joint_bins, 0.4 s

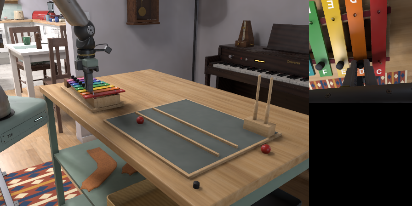R joints -30 15 28 131 -12 36 18, 249 300 881, 0 0 -100, 75 -67 0, 13. Torso joints 465. Base. Camera 776 -671 1186, -24 91 -32, 97 26 0

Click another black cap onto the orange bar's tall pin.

127 128 128 128 127 128 129 62 128 128 128 128
